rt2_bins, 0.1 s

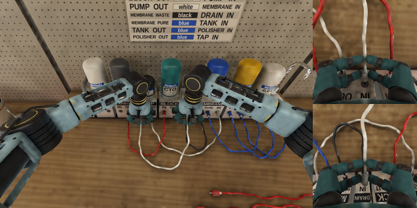R 509 -125 91, 3 0 -100, 7 100 0, 1, tips 19 -8 109, 19 9 109, -19 13 108, -19 -13 108. L 541 66 47, 2 0 -100, 2 100 0, 1, tips 19 8 109, 19 -9 109, -19 -13 109, -19 13 109. Base. Head 0 45. Camera 136 -1 570, 71 0 -71, 0 -100 0

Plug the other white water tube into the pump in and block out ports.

0 128 128 128 128 128 128 255 128 128 128 128 128 128 128 128 128 128 128 128 128 128 128 128 128 128 255 128 128 128 128 128 128 128 128 128 128 128 128 128 128 128 128 128
